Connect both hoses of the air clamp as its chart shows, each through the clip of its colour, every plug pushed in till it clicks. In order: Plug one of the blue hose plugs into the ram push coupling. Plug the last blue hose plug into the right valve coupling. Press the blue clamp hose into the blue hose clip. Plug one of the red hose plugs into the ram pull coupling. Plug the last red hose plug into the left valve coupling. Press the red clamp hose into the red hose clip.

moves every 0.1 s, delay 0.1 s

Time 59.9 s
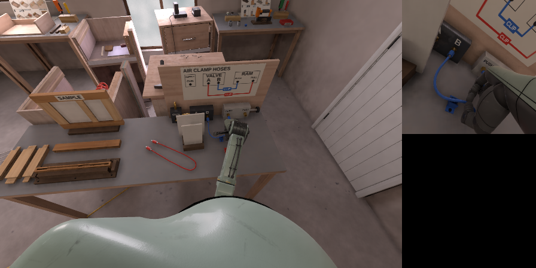C553 R538692393500600504508496600000t523545629i526563631m508554575r486551567e517658281 E528553

R502509502
R501510501501500500500
R500509500
R498510499
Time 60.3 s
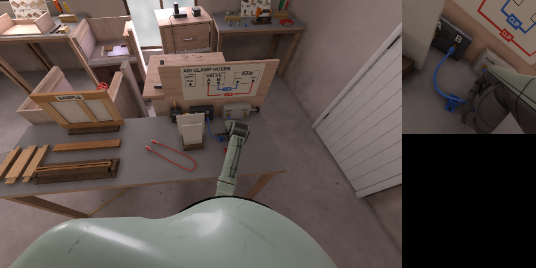C553 R539696394500600504508496600000t523545629i526563631m508554575r486551567e517658281 E528553

R497509500
R498507500
R499505500
hold
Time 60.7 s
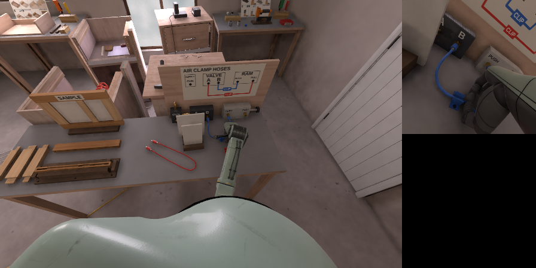C553 R538700393500600504508496600000t523545629i526563631m508554575r486551567e516659280 E528553

hold
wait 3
Rt501509494i501494494m500500503r500499503
Rt500497498i499507499m500499507r500498506
Rt499489501i497517500m500499512r500497512
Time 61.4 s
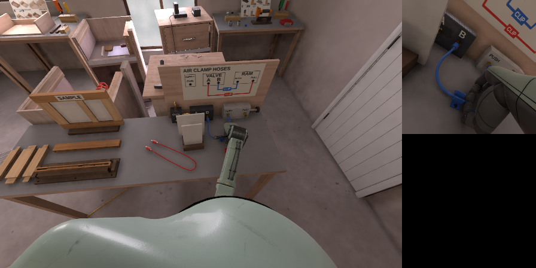C553 R538700393500600505508495600000t523545629i526563630m508553577r487551568e516659279 E528553

Rt499486502i497518501m500499510
Rt500487502i498513501m500500507
Rt500495499i499504500
hold
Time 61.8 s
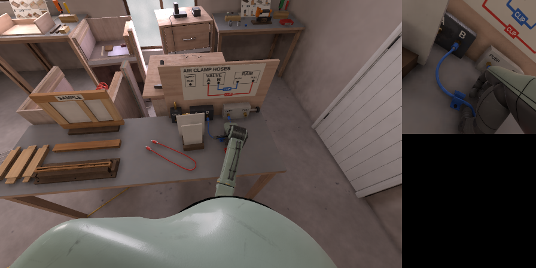C553 R538700393500600505508495600016t522531630i523581631m508552589r487548579e516659279 E528553

Rt500501499i500499500
Rt500501500
Rt500501500
R500498499t500501500
R500496499
R500491498
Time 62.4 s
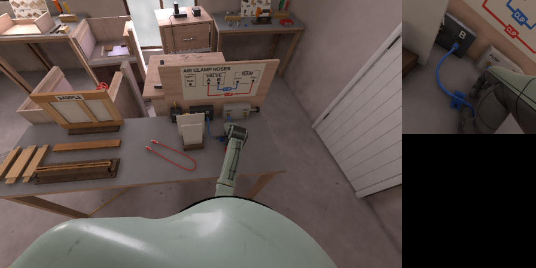C553 R538700393500600504508496600015t522532629i523580631m508552589r487548579e516659279 E528553

R500486496
R500482492500500501500
R499480487
R496482478500500502500
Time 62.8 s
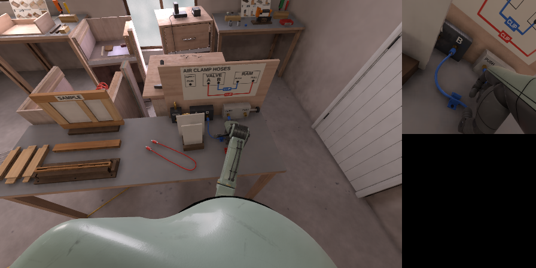C553 R538693391499600505508495600015t522532629i523580631m508552589r487548579e516659278 E528553

R493485469499499504500
R486487461499499505500
R478489456500499506500
R468491455500499507500
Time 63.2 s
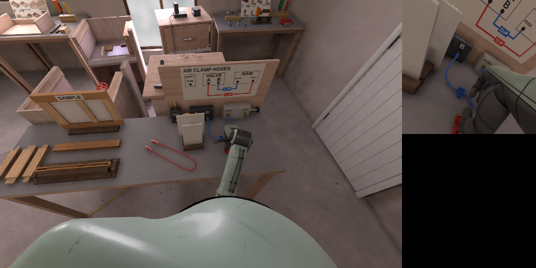C553 R533686376494600505508495600015t522532629i523580631m508552589r487548579e514662269 E528553

R459493458500499507500
R451494464499499507500
R446494470499499508500
R442495477499499508500
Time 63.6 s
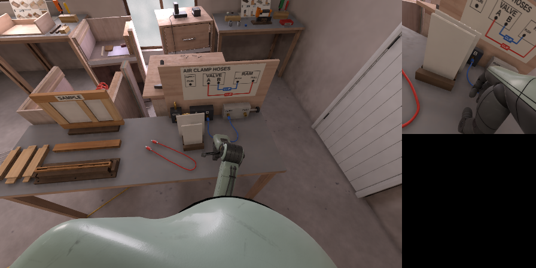C553 R514682359484599506507495600015t522532629i523580631m508552589r487548579e508665252 E528553

R440497483500499508500
R439499488500499508500
R439501492500499508500
R439502497500499508500
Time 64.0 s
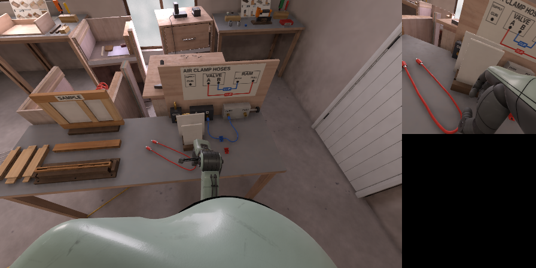C553 R487681352474596506507496600015t522532629i523580631m508552589r487548579e506666241 E528553

R439503502500499508500
R439505509500498508500
R441507516500498508500
R445509524501499508500
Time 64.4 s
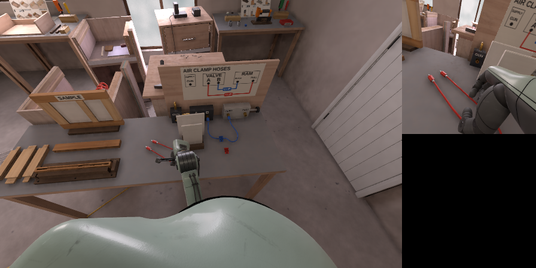C553 R460683354464593505506496600015t522532629i523580631m508552589r487548579e506666243 E528553

R450510531501499508500
R458512538501499508500
R467514543501500508500
R478515541501500507500
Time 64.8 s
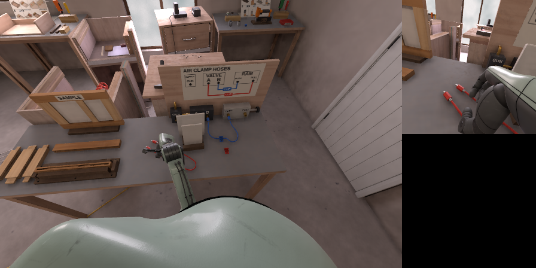C553 R440687368454589505504496600015t522532629i523580631m508552589r487548579e501665257 E528553

R487514535501500505500
R493510524501500503500
R497507513
hold
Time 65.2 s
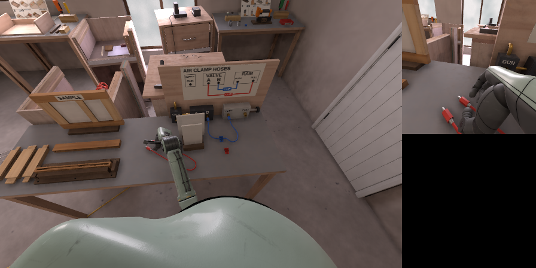C553 R434693382449586505504496600015t522532629i523580631m508552589r487548579e497662269 E528553

R500501501
hold
hold
R498502502
R496504505500501501500
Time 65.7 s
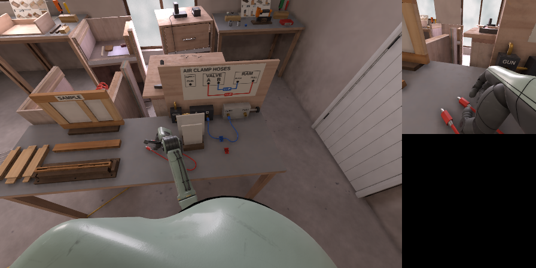C553 R434693382449586506504496600015t522532629i523580631m508552589r487548579e497662269 E528553

R494506508
R494509509
R496512506
R498513502
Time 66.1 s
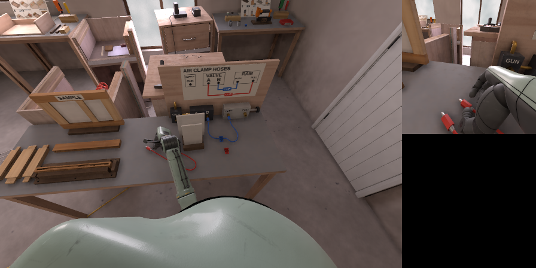C553 R432696385448585506505496600015t522532629i523580631m508552589r487548579e495661272 E528553

R499509500
R499506500
hold
R500503500
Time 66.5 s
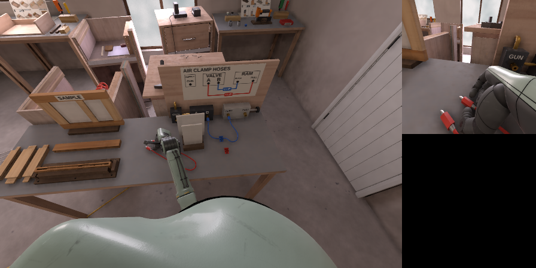C553 R431700386448585506505496600015t522532628i523580631m508552589r487548579e495661272 E528553

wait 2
Rt499503501i500496500
Rt499504501i500495500
Ri501495500
Rt499503500i501495500
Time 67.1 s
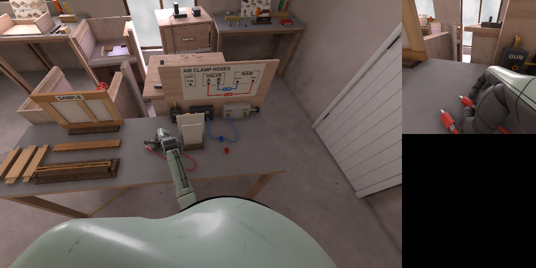C553 R431700386448585506505496600012t523534629i523577631m508552589r487548579e495661272 E528553

Rt499503500i501495500
Ri500495500
Rt499498500i500498500
Rt500507497i501492496m500500499r500500499
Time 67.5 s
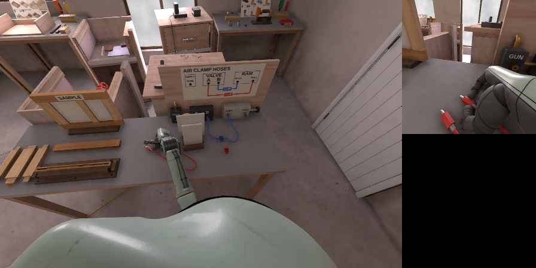C553 R431700386448585506505496600007t523536629i524572631m508552589r487548579e495661272 E528553

Rt501516493i503485491m500500496r500500497
Rt502523489i505479486r500500496
Ri504481487m500500496
Rt503521491i505479487m500500496r500500497
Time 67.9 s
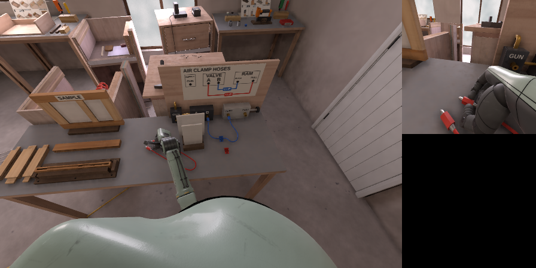C553 R431700386448585506505496600002t523540626i524570630m508552586r487548577e495661272 E528553

Rm500500496r500500497
R500501500t503520491m500500496r500500497
R500500500499500500500m500500496r500501497
R500499500r500501497
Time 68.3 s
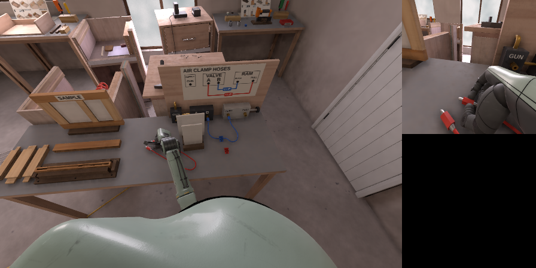C553 R431700386448585506505496600001t522541626i524570630m508553581r487548573e495661272 E528553

R500495500t503519491i504480487m500500497r500501497
R500489500t503515493i504483490m500500497r500501497
R500486501t503511496i503487493m500500497r500501497
R500487501t503508498i502490495m500501497
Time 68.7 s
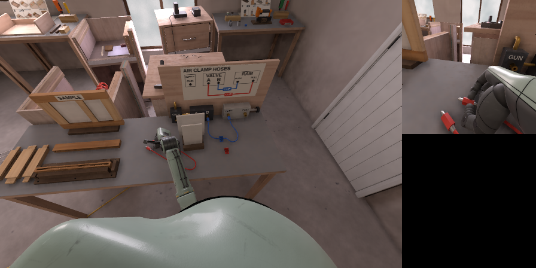C553 R431698385448585506506497600001t521541626i524570630m508553577r486549569e495661272 E528553

R500491501r500502498
Rt502508497m500502500
hold
hold
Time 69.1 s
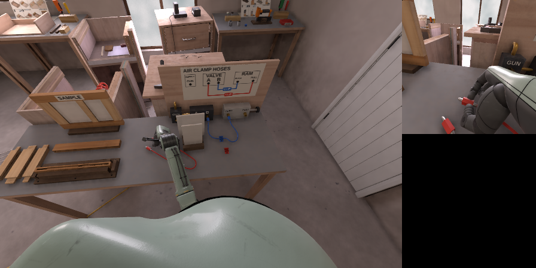C553 R431694386448585506506497600003t522540628i525570631m508554575r486552567e495661273 E528553

R501498497501499499500
R501495493
R502491488502498497500
R504488484504496496500
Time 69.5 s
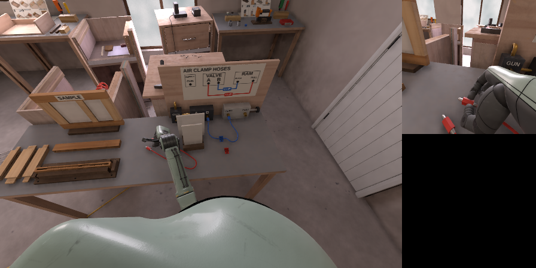C553 R431693384449586506505496600003t522540627i524570631m508555575r486552566e495661272 E528553

R506485478505494495500
R508482473507493495500t502511495i502488493m500499500r500500501
R513480469509491495500t503514493i503486491
R519479467510489496500t503516492i503483490
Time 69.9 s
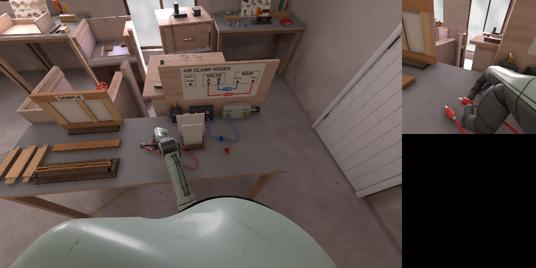C553 R434687375454588510496487599003t521540627i524570631m508555575r486552566e498664263 E528553

R525479469510487497500t504518491i504482489
R529481473510486498500t504520490i502480487
R535484478509487499500t504521489i501479486
R541486483508488500500t505523488i505477486
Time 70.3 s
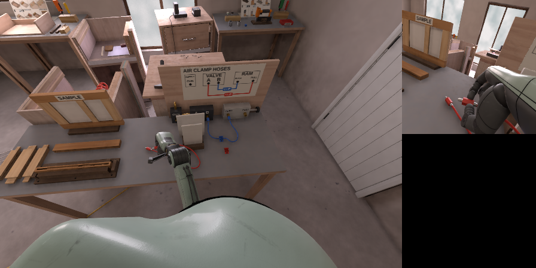C553 R444678362457589516478472593002t521541627i524569630m508554575r486552567e504666249 E528553

R546488489506490500500
R549491495505492500500
R549493500503495501500
R549494503501497501500
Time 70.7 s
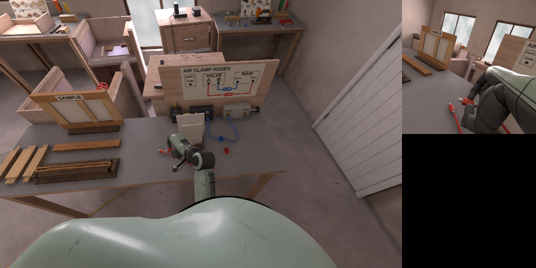C553 R464672357455587519464462585002t521540627i524569631m508554575r486552567e506666242 E528553

R551496505500499500500
R553497506500501499500
R552498506499503499500
R549498506499504500500
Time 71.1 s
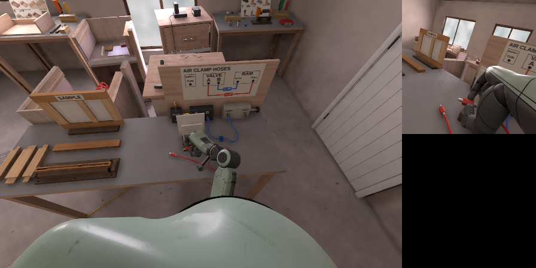C553 R486670358453586520463460584002t521540627i524569631m508554575r486552567e506666247 E528553

R542499505499503500500
R534500505499502499500
R523501504499502499500
R514500503t505522488i504479487
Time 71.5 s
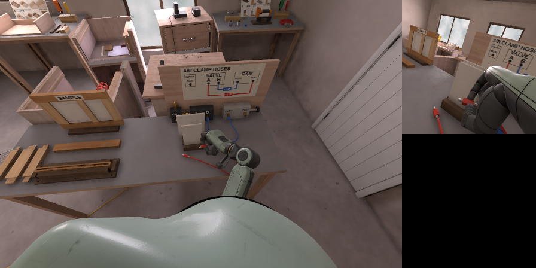C553 R505669360454586521467461586002t521540628i524569631m508554575r486552567e510665254 E528553

R507500501t505520490i504481489
Rt504516492i503485491m500501499r500501499
R500500500500501499500t504511495i502489494
Rr500500499
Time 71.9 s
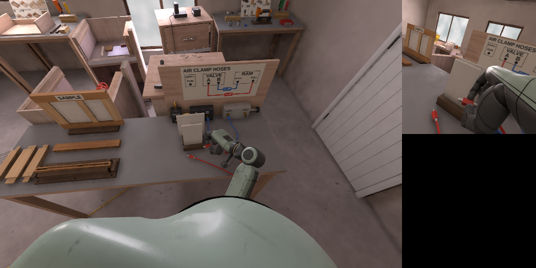C553 R508670361455586521467462586002t521540628i525569631m508554575r486552567e511665255 E528553

hold
hold
R504500502499502500500
R509500504498506500500
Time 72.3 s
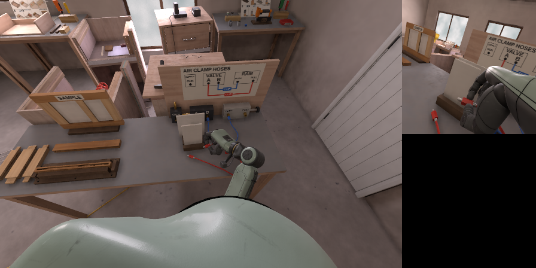C553 R508670361455587522468462587003t523540628i526569632m508555574r486552566e511665254 E528553

R516499505498511500500i500489494m500499501r500500501
R523500506497516499500
R529501510495521499500t502512494i501488493
R534501513495524498500
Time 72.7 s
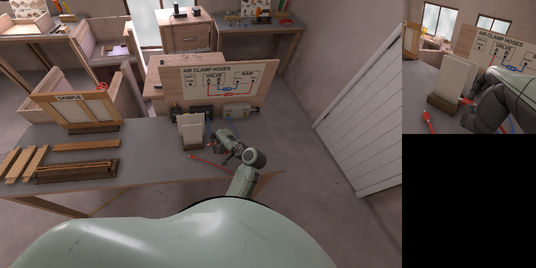C553 R515670363459588525482465592002t523540628i524569632m508554575r486552567e511665253 E528553

R536501514495526498500t503515493i503486492
R536501514494527499500t503517492i504484490
R536502516494527499500t503519490i504482488
R535503519495527500500t504522489i505480487
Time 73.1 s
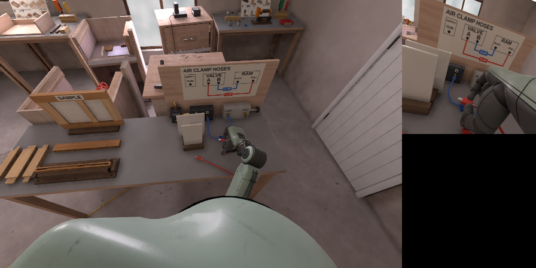C553 R531670370471591531518474595002t523540628i524569631m508554575r486552567e511665255 E528553

R533505522496527501500t504524487i505478485
R531506524496527502500
R530507526497527503500
R530507529498527504500
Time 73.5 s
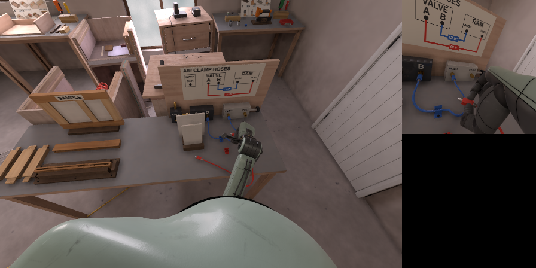C553 R548673381482592534560483578002t522540628i524569631m508554575r486552567e514663265 E528553

R529509529498526504500
R528510529498526504500
R526512530498525504500
R524513532499523503500
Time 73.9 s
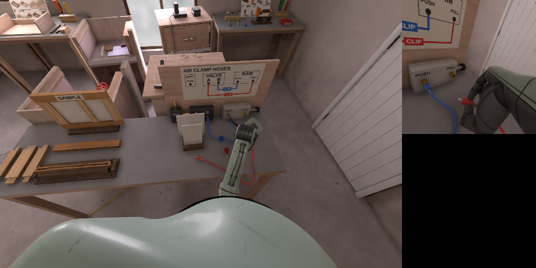C553 R560677392488592536584490554002t522541628i524569631m508554575r486552567e517660276 E528553

R519515533500520503500
R515516532501517502500
R511516530502514502500
R508515527502512501500
